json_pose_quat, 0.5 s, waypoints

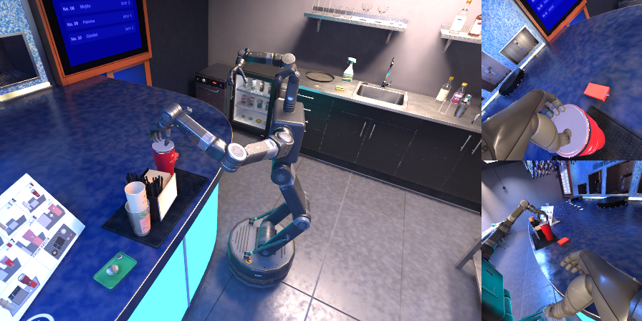R 302 -342 298, -45 62 -64, 81 58 -1, 81, tips 15 -1 125, 21 95 125, 3 95 126, -13 95 122, -28 95 107. L 557 340 228, 2 -1 -100, -83 56 -2, 37, tips 15 -25 123, 21 -77 125, 4 -78 125, -12 -80 121, -27 -82 109. Base. Camera 94 1385 948, 7 -80 -59, -99 -14 7
{"right": {"position": [0.302, -0.342, 0.298], "rotation": [0.379, -0.415, -0.804, -0.191], "gripper": 0.081, "thumb": [0.015, -0.001, 0.125], "index": [0.021, 0.095, 0.125], "middle": [0.003, 0.095, 0.126], "ring": [-0.013, 0.095, 0.122], "little": [-0.028, 0.095, 0.107]}, "left": {"position": [0.557, 0.340, 0.228], "rotation": [0.007, -0.468, 0.884, -0.008], "gripper": 0.037, "thumb": [0.015, -0.025, 0.123], "index": [0.021, -0.077, 0.125], "middle": [0.004, -0.078, 0.125], "ring": [-0.012, -0.080, 0.121], "little": [-0.027, -0.082, 0.109]}, "base": [0.000, 0.000, 0.000]}

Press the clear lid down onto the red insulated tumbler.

{"right": {"position": [0.304, -0.340, 0.298], "rotation": [0.380, -0.416, -0.804, -0.190], "gripper": 0.080, "index": [0.021, 0.095, 0.126], "middle": [0.004, 0.095, 0.126], "little": [-0.028, 0.096, 0.107]}, "left": {"position": [0.557, 0.344, 0.200], "rotation": [0.000, -0.469, 0.883, 0.001], "gripper": 0.080, "thumb": [0.018, 0.010, 0.123], "index": [0.021, -0.083, 0.126], "middle": [0.003, -0.086, 0.127]}}
